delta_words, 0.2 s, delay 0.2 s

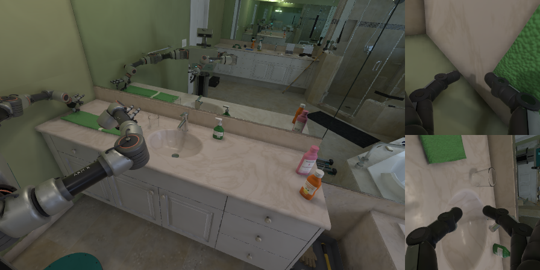R -393 604 942, 11 57 81, 31 -80 52, 29, tips 0 -24 145, 23 102 130, 0 22 147, -23 103 129. L -995 759 1401, -5 70 71, -3 71 -71, 34, tips 0 27 145, 23 -102 129, 0 -25 147, -23 -102 129. Base. Camera 795, 4 57 82, 100 -7 0

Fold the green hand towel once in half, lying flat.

R away 1 close 1t500500500i500501499m500500500r500499501 L left 1 down 3 away 1 tipaway 0 open 5t500505500i500500500m500500500r500500500 B500500500
